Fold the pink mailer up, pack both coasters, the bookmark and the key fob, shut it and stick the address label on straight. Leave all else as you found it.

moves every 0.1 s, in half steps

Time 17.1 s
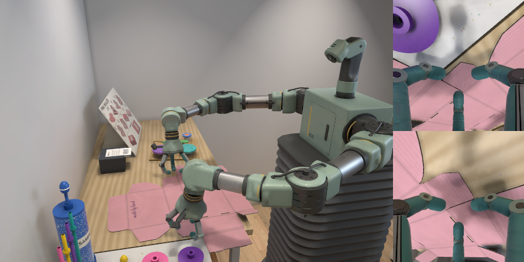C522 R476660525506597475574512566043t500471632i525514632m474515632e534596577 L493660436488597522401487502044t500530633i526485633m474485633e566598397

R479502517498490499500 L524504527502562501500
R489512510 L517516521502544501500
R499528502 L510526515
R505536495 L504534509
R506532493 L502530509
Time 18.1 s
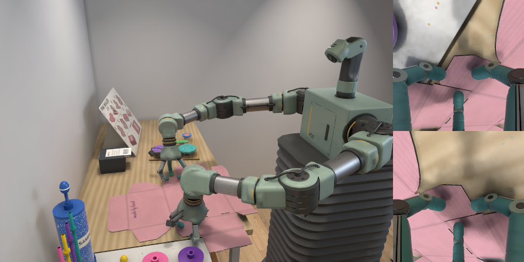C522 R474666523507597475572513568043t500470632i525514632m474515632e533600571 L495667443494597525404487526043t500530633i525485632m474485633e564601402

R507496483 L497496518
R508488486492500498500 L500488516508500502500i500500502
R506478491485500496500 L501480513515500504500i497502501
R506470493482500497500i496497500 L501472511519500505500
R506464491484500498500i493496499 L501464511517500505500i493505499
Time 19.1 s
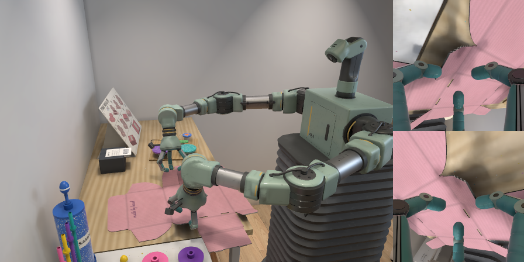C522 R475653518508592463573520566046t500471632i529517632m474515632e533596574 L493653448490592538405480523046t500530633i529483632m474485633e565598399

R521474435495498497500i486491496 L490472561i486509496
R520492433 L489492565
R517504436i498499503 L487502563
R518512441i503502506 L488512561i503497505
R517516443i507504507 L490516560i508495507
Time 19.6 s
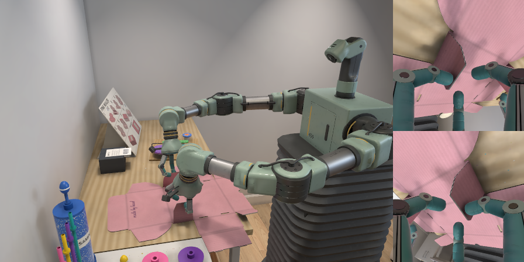C522 R479652505510592461573520566037t500470632i517510629m474515632e532595567 L490652460490592539405480523036t500530633i516491628m474485633e560597407

R519516445i506504504 L490518560i508495506
R520520449i507504503 L491522558i508496504
R518526455i506504502 L492530552i506496503
R515532460i505503501 L493534542i505497501
R512538470 L496538530
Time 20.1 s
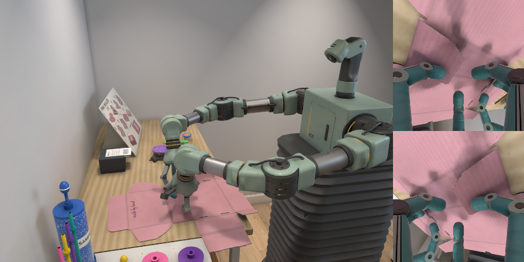C522 R482658493510592461573520566044t500470632i526515634m474515632e532599561 L487659473490591539405480523044t500530633i527485634m474485633e556601416

R510540478i502502500 L498538522i502498500
R507528488 L501528513
R505512497 L502512507i501499499
R501480513 L509484490i501500500
R498456531i500500501 L513460475
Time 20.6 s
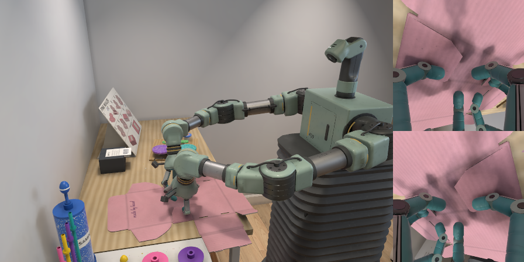C522 R483662492510592461572520566044t500470632i527516633m474515632e533602559 L487662475490592539405480523045t500530633i527485632m474485633e556603419

R493434556 L517440451i500499501
R498430578502500501500 L527432439500498500500i500500501
R512430592504500501500i499500500 L542426443495490495500i499500501
R531438601508500502500i499499499 L555422459489480489500i498501500
R553458612510500503500 L555436490484462481500
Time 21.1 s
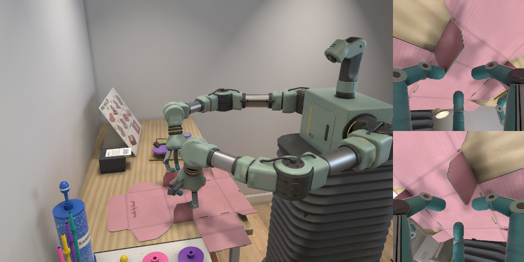C522 R484647511509593464572519566044t500470632i526515633m474515632e534593575 L495647463490593535403484516044t500530633i526484633m474485633e560594406

R570482618510500503500 L549456519482446474500
R589506609508500500500 L543474539480434474500
R602518592508500500500 L541480548478430475500
R613524572510500501500 L541490555477428477500
R619524559510498501500 L540500560479428480500
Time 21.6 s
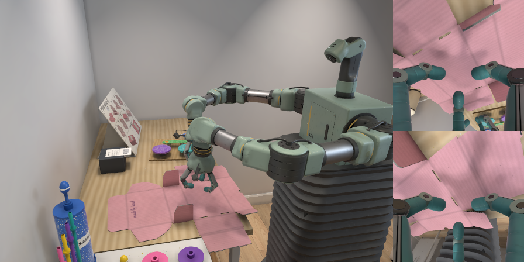C522 R502649531507595470572516567043t500470632i526515632m474515632e544592603 L503642470495598518404500472044t500530633i526485633m474485633e558586411

R618526548510498501500 L539520572477428484500
R606530537508500500500 L534538575476432487500
R581538524 L528560564479446492500
R551544512 L518574542486464496500
R526534503 L511578520494482498500
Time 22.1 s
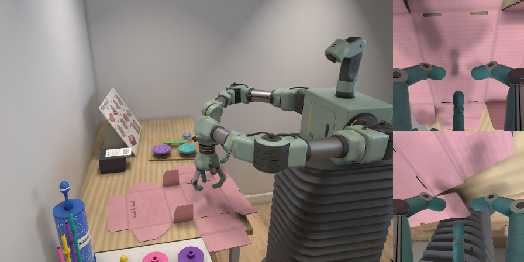C522 R523658539506597475572513568043t500470632i526515632m474515632e553596616 L510653485500600500428500431044t500530633i526485633m474485633e552588427

L507572506
R505502497502498501500 L504546499
hold
hold
hold
hold
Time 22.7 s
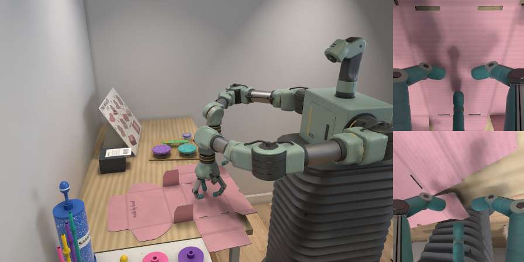C522 R523659539507597475572513569043t500470632i526515632m474515632e553597616 L510661485500600500428500430044t500530633i526485633m474485633e552595429

hold
L502498499
R501496496
hold
hold
L503496497
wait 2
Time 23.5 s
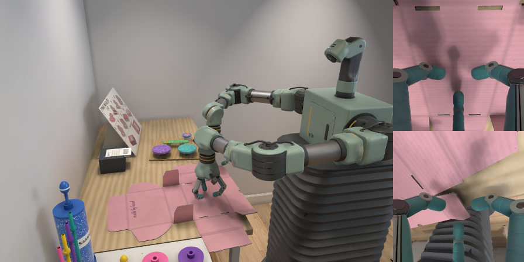C522 R523659539507597475572512569043t500470632i526515632m474515632e553597616 L510661485500600500428500430044t500530633i526485633m474485633e552595428

R501502498494500498500 L496508484
R500506500488500499500 L491518473
R501512498484502498500 L493528473
R504516493485502496500 L498532485
R506516485486500496500 L501528496
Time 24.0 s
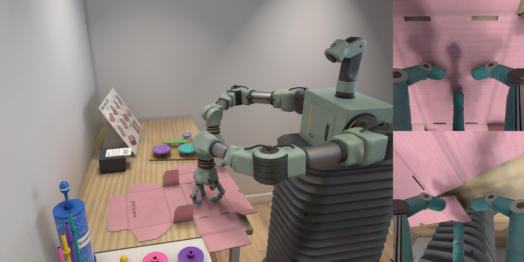C522 R523661539508594468572517567043t500470632i526515632m474515632e555600618 L509666481500600500428500430044t500530633i526485633m474485633e552598427

R508514477490500497500 L501520498e500526508
R510506470494500498500 L502510499
R512500464494500498500
R509492467
R508486471494500498500 Li500500501
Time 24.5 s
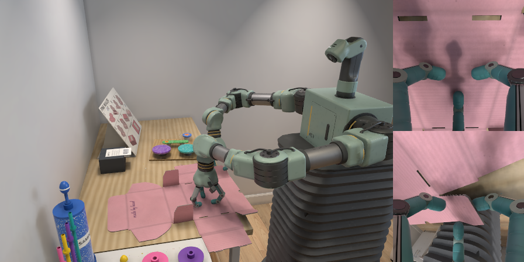C522 R525663532510592462573519566043t500470632i526515632m474515632e554603616 L509668482500600500428500430043t500530632i526485632m475485632e553600427

R508476477
R508468479
R509462475
R508462469
R511464459i499500500
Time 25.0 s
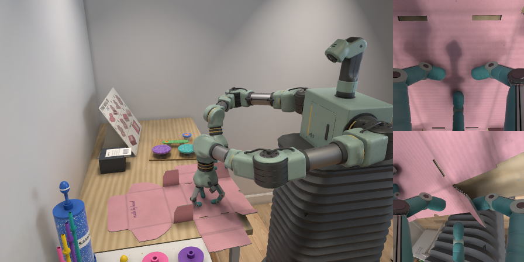C522 R526657527510591461573520566044t500470632i527515633m474515632e552601614 L509668482500600500428500430043t500530632i526485632m475485632e553600427

R513470452
R514476448 Lm499500502
R514486448 Li501500502m498500502
R514496448i498499499
R514504448
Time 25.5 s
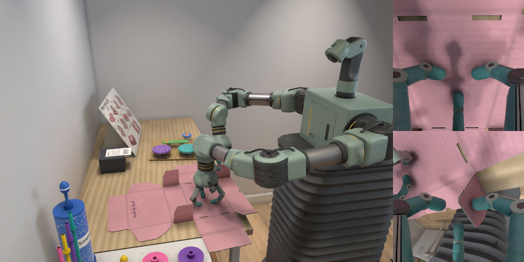C522 R529653517510591461573520566044t500470632i527515633m474515632e547600606 L509668482500600500428500430043t500530632i526485632m475485632e553600427

R512512447i497499499 Lt500499501
R511520451 Lm498499502
R510528455
R510534461 Li501500502
R509538467 Lt500500501
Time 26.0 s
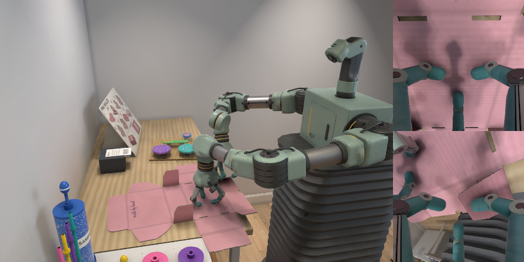C522 R531658506510591461573520566043t500470632i524515632m474515632e542604598 L509667482500600500428500430043t500529633i526485632m475485632e553600427

R508540477
R506528485i500500501 Lm497500502
R503512497
R499482510i502500501 Li501500502
R497458526i503500502 L502504499
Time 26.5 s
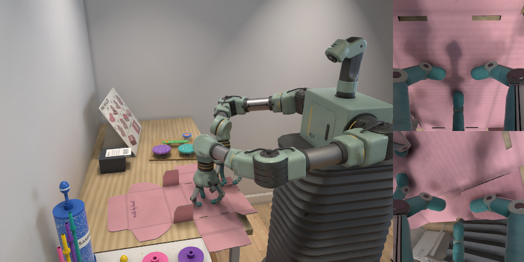C522 R532662504510592461573520566042t500470632i524514632m474515632e542607596 L509667482499600500428500430043t500529633i526485632m475485632e553600427

R487438548i503501501 L501482498
R479434563502502501500i502501501 L503456495500502500500
R465428561506508500500 L512430487504516501500t500501500
R456426548513518497500 L528420474510532503500t500500499i500500499m501500499
R452436516521536491500 L544434458515552506500
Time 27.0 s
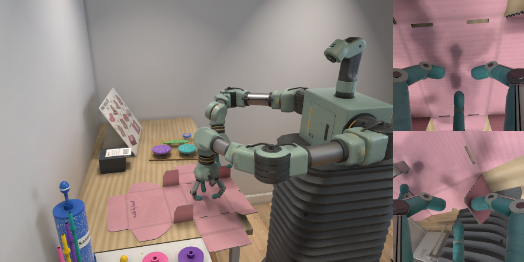C522 R525648516509593463576518563043t500470632i526515633m474515632e545597604 L510658480499600502423501436045t500530633i527485634m472485634e553594423

R454456488528552487500 L557452443518566509500i499500499m502500499
R455470465531564485500 L562466438520574511500
R456478455530568489500 L563470436521576514500
R457488451529570491500 L564474439520578518500
R460498448528570495500 L569478438520576520500
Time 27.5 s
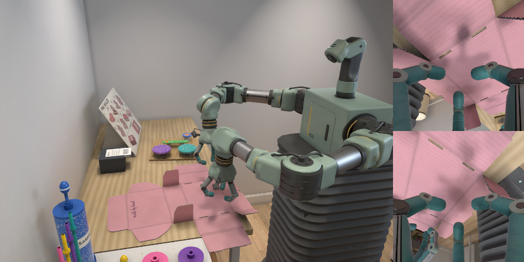C522 R515642511505598481597500524044t500470632i526515633m474515632e537588588 L523650467495598518401497486044t500529633i526485633m474485633e565591398

R462514440530570498500 L577486436517568521500
R464532432527568501500 L586496434516558519500
R473554439522556502500 L588516441513538514500
R481572454515540504500 L584534450511520507500
R492576475510522503500 L562546469507506504500
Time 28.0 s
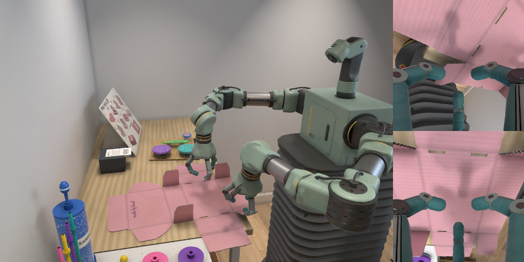C522 R507650498501600499597499477044t500470632i526515633m474515632e532589565 L540651454492594532404483524043t500529633i526485633m474485633e585595378

R498568491 L538546483506502502500
R502544501 L516532496
R501520504
hold
hold
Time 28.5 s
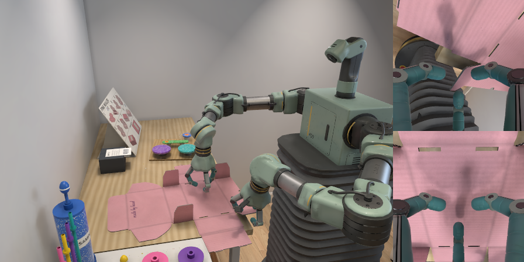C522 R506660497500600501596500473044t500470632i526515633m474515632e532595562 L545658452491593535405482524043t500529633i526485633m474485633e591599374

L504498501
hold
hold
R501498504 L501498504
R500498506 L500498506
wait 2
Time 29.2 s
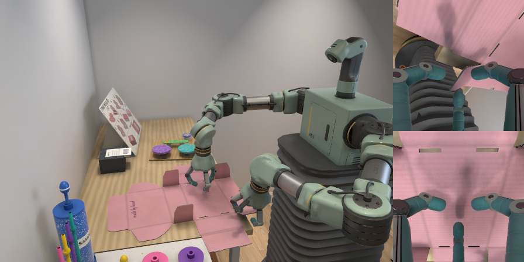C522 R506660497500600500596500473044t500470632i526515633m474515632e532595563 L545658452491593535405482524043t500529633i526485633m474485633e590600374

hold
R495504509t500497501i502502500m497501501 L501502502
R488512513t500494506i509506510m490506511 L501506504
R488518513t500485514i509506512m490506512 L500514508500498500500
R494520507i509505510m491505510 L499520512
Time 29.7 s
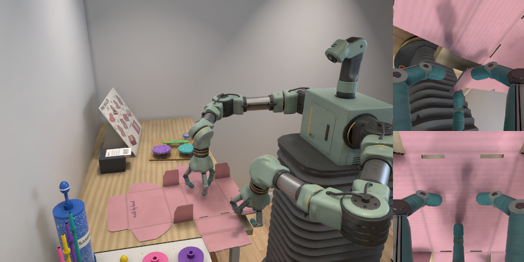C522 R504662499500600500596500473065t500460643i535520643m465520643e532596564 L545660453491593535404482524043t500529633i526485633m474485633e590600375

R501518504i506503505m494503505 L497520520502500501500
R501512502t500497502 L497514528504500501500
R503508503t500498500 L495506536506500502500
Rt500486500i496498500m504498500 L492500539506500502500
Rt500505499i481489496m519490496 L490490537506500502500
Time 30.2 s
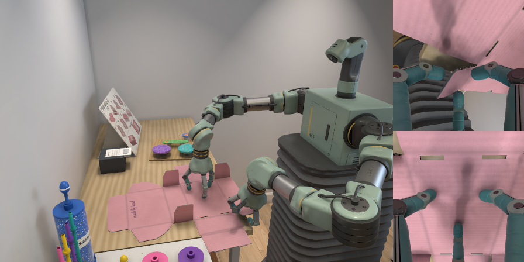C522 R504664499501600500596500473077t500450646i539522646m461522646e532597564 L543662459491592538405481523043t500529633i526485633m474485633e587604378

Rt500502500i501501501m499501501 L494480531506500502500
L495470526
Rt500503501 L498466524
Rt500502501i510506502m490506502 L498468524
Ri510506502m490506502 L495472526
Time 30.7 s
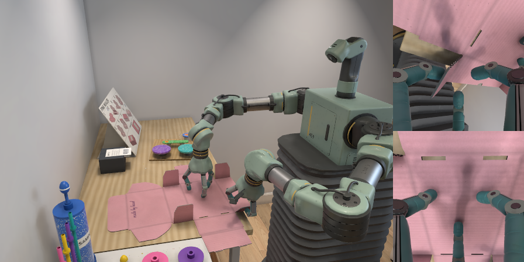C522 R504664499500600500596500473069t500454647i535520646m465520646e532597564 L542657464490591540405480523044t500529633i526485633m474485633e583603380

Rt500502500i510506502 L493472535i500501499
Rm491505501 L490474545
Ri509505501m491505501 L489478549
Rt500499500m492505501 L491488549
Ri509506501 L491498549i498501499
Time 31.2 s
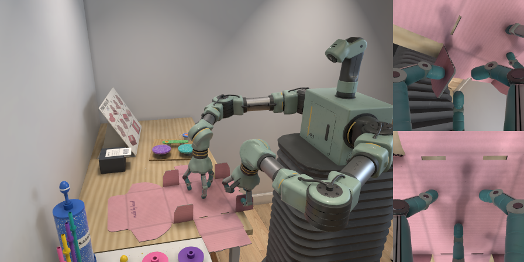C522 R504664499500600500596500473075t500455647i539523646m460523646e532597564 L540653474490591540405480523044t500530633i527485633m474485633e576601387

Ri508505501 L490506551
L488512551
Ri507504501 L489518549i498501499
L490526545i498501499
L492532539
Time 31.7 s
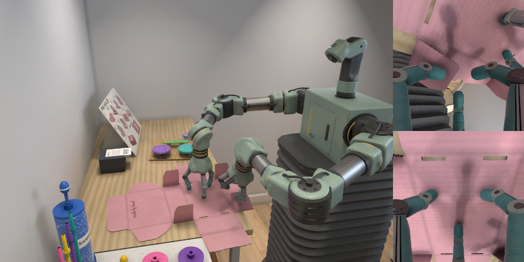C522 R504664499501600500596499473077t500454647i540523646m460523647e532597564 L537657484490591540405480523043t500530633i525486632m474485633e569604396

L496538532
L498538522
Ri506503501m495503501 L500528515
L501512504i500500501
L505482489
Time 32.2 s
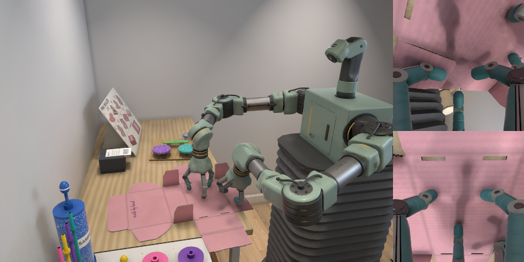C522 R504664499501600500596499473077t500454647i541523646m459523647e532597564 L536663488490591540405480523042t500530633i524486631m474485633e567608400

Rm496503501 L507456473i501499502
L511438451
L513434435498500499500i501499501
Ri505502502 L503434420494500498500
Rm497503501 L488434412492500498500
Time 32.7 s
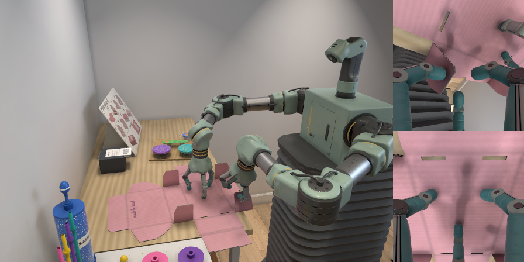C522 R504663499501600500596499473077t500454647i541523647m459524647e532597564 L537650475490592538405481523043t500529633i525485633m474485633e572600391

Ri504502501 L479456395488500497500
Rm498502500 L474480379486500496500
L474500365486500496500
L471508360486500496500
L472516364486500496500e543478462
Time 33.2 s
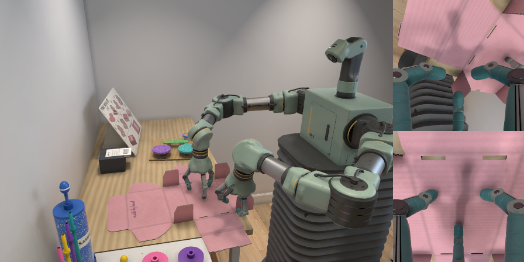C522 R504663499501600500596499473077t500454647i541523647m459524647e532597563 L532648447493595529404485524043t500529633i525485633m474485633e583593379

Ri503503501m499501501 L475522377486500496500e532484473
L476532404486500498500
L477542432488500499500
Ri502503500m500501500 L479552455
L479552470494500498500
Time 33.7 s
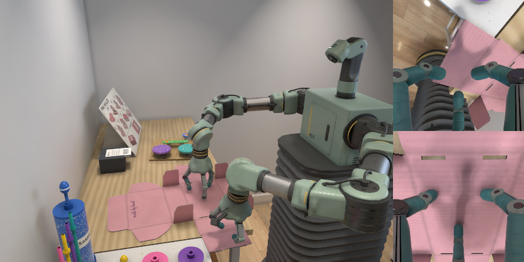C522 R504663499501600500596499473077t500454647i541523647m459524647e532597563 L526657428494597522404489525043t500529633i525485633m474485633e588592376

L488536484
Ri501502501 L493516494
hold
Ri500502501m501500501
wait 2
Ri500502501m502500501
Ri499502501
Rm502500500
hold
Rm503499500
Ri498502501
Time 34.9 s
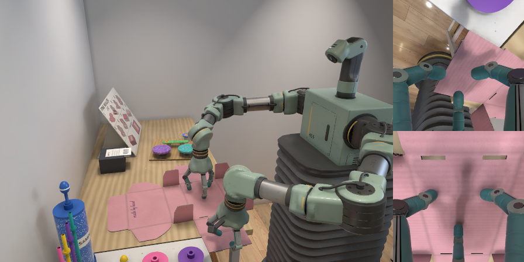C522 R504663499501600500596499473077t500454647i541523647m459523647e532597563 L525660426495598521404489526043t500529633i525485633m474485633e587594376

hold
Rm504499500
Ri498502500 L498502506t500505503i505497504m495497504
L497514512
Ri497502500 L496524514
Rm505499500 L499528510i502499501
L499522510
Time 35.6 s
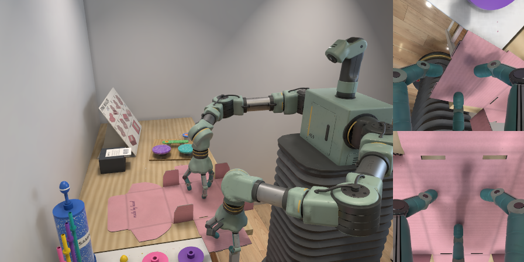C522 R504664499501600500596499473077t500454647i541523646m459523647e532597563 L524664428495598521404490526054t500534636i530482637m469482637e585596378

L498512514
Ri496502500 L497504520
Rt500500499m505499500 L496498522
L497490520
Ri496502501 L498482516502502501500
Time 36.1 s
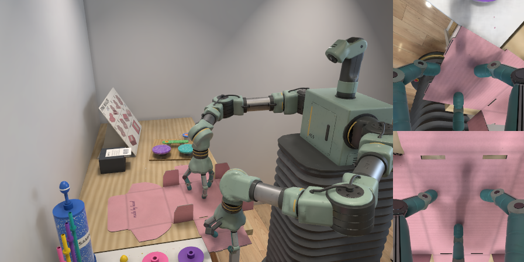C522 R504664499501600500596499473076t500454646i540523646m460523646e532597564 L523665431495598521404489525057t500534636i534480638m469482637e584597379

L497476512504502501500
L499472510506500502500i495503499
Rt500500501 L499468510506500502500
L499464512506500502500t500501501i492505498
Ri496501500 L497462518506500502500i491506497
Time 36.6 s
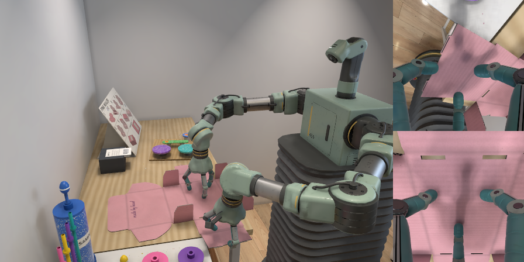C522 R504664499501600500596499473076t500454647i540523647m461523646e532597563 L523660432494597524404488525059t500535636i536479638m469482637e584595379

L496462524506500502500i490507497
L495464526506500502500i494504498
Rm502499501 L496466524506500502500i501499501
L497472518i503498501
Ri497500501 Li503498501
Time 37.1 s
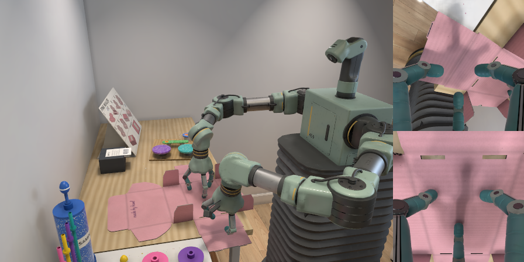C522 R504664499501600500596499473074t500454647i539524646m462523647e532597564 L522652437493596528404486525054t500535637i529483637m469482637e583593379

Rm501500501 L500492506502500501500
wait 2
Rm501500500
Ri498500500m499500500 L500498500
L503494503
L518470511502500501500
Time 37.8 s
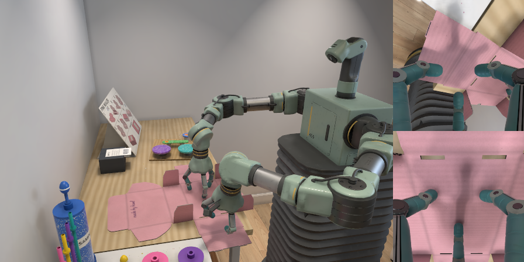C522 R504664499501600500596499473074t500454647i539523647m462522646e532597563 L521652437493596529404485525055t500535637i530483637m469482637e583593379

R502508501 L536444526504500501500
R502500501 L556426544508500502500
R504490499t500500499 L572428563508500502500
R511488497i499499500m498501500 L586440579510500503500
R518490494 L594456589508502502500
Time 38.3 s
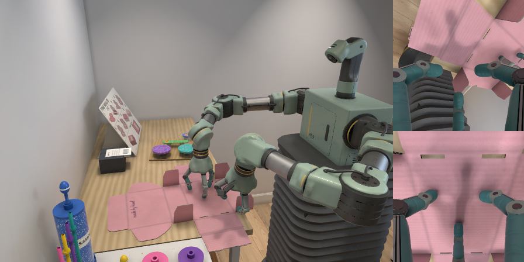C522 R504663499501600500596499473074t500455646i538523647m461523647e532596563 L531640446491594532404483524055t500535637i531483637m469482637e586588377

R515500498i502500500m499500500 L591486595
R510510501t500500501i502500500 L582516595
R503516503 L572542596501500498500
R501516502 L564554592499500498500
R501516504 L557554582497500497500
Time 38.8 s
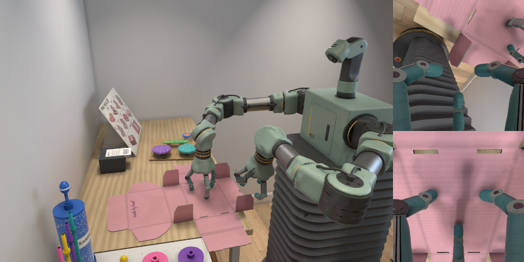C522 R506664498500600500596500473075t500454647i539523646m460523646e532597563 L551643468491593534405482524055t500535637i531483637m469482637e579592382

R501518504 L548546569
R501520504 L532530544
hold
Rt500499500m500500501
hold
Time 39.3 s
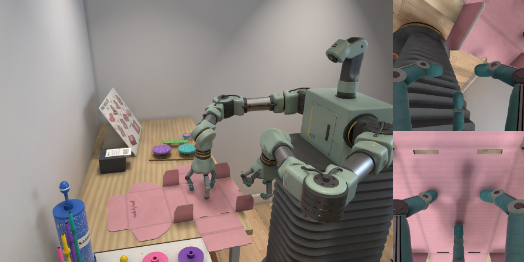C522 R506664498500600500596500473076t500455647i540523646m460523646e532597563 L558649477492594533404483524055t500535637i531483637m469482637e573597389

hold
hold
Rt500499500i500500502m500499501
L498500499
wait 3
L493514511t500498499i497502496m503502496
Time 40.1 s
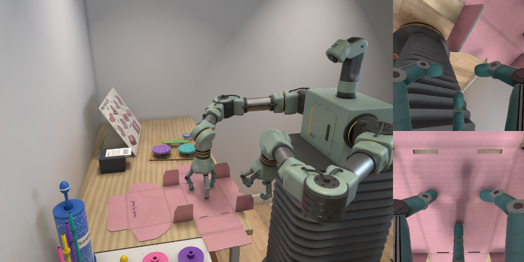C522 R506664498501600500596499473076t500454647i539523646m460523646e532597563 L557649477492594534404483524055t500535637i531483637m469482637e573597389

Ri501500502 L487530519t500494496i496502496m504502496
L481542526t500495496m504502496
Rm501499502 L479538525i498501499e483520524
L472522513
L466502497t500501502i498501499m502501499
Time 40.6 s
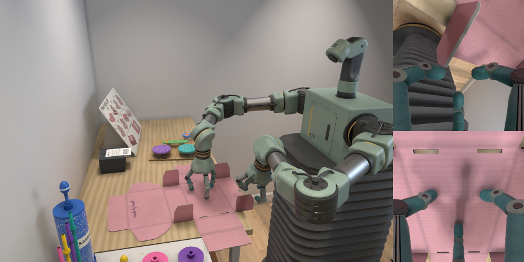C522 R506664498501600500596499473076t500454647i540523647m461523647e532597563 L553657481492594533404483524045t500530632i526485633m473484632e570601393

L463482490t500498500i492505496m508505496
L465468491t500501501i498501499m502501500
Rm500500501 L462460494t500496497i494505497m506504497
R501520504 L458458493t500500499i505500502m496498502
L450460493i506500502
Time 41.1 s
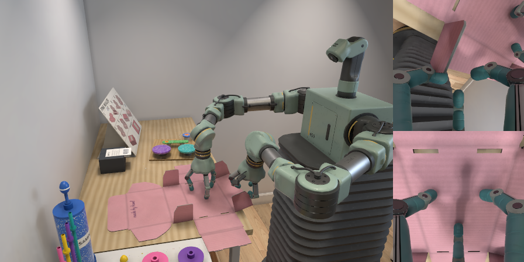C522 R506663498501600500596499473075t500454647i540523647m461522647e532597563 L545651479492594533404483524036t500528632i519484631m479488630e570597393

Rm499500500 L444466491i508500503
Ri501501501 L440476492i507501502
Rm500502500 L437486489i508505502
L435496489i509506502
Rm500503501 L435504487
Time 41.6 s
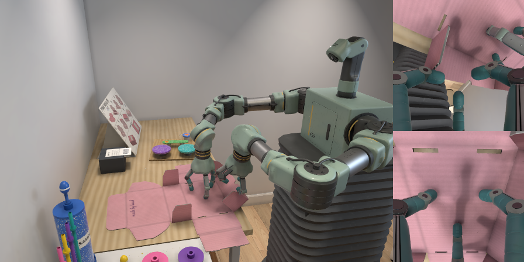C522 R506664498501600500596499473075t500454647i539522647m460521646e532597563 L535645477492594533404484523042t500530632i521481631m474485632e568592395

Rm500504501 L439512488i510506503
Rt500501500i502502501 L447518490i510504503
Rm500504501 L456522492i509502504
Rm500504501 L467516491502498501500i507499504
Rm500504501 L482486483503488497500i506499503
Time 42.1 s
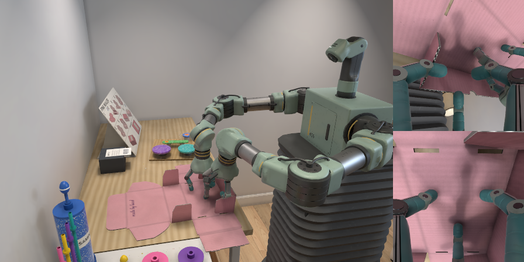C522 R506664498501600500596499473075t500455647i540523646m460522646e532597563 L522647474492594533404484524044t500530632i529489633m474485632e566593397

L491454473504472493500i504497502
Rm500504501 L477436461506448487500i503500501
Rt500499500 L460440456507426481500i498497500
L440452453508412479500i494498498
L431466457510406480500i493498498
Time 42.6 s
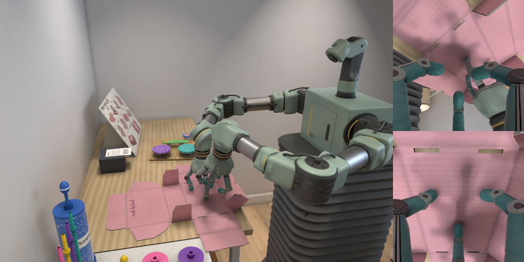C522 R506664498501600500596499473075t500454647i540523646m461522646e532597563 L515637466488594533402494482046t500530632i530486634m474485632e568588395

Rm500505501 L425484463511404480500
L420500474513404481500
Rm499505501 L415520485515404483500
L411536493516402486500
L407544498518402486500
